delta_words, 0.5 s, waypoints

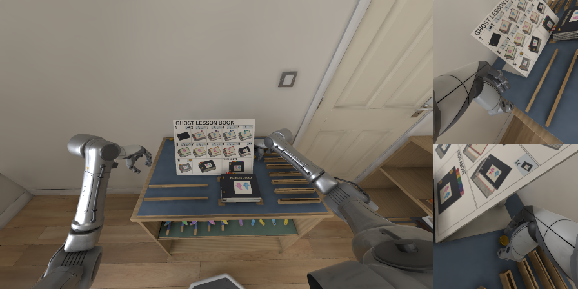R 229 644 614, 0 100 0, -70 0 71, 25, tips 14 22 134, 17 79 136, 7 47 80, -11 44 72. L -334 510 420, 0 100 0, -51 0 -86, 33, tips 15 -26 134, 26 -75 135, 7 -75 136, -11 -43 71. Base. Head -12 41. Camera 1464, 0 67 75, 100 0 0

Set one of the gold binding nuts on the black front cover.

R left 1 down 1 close 10t501507500i499494500m500500500r500500500 L right 0 open 1t500500500m500500500r500500500 B500500500
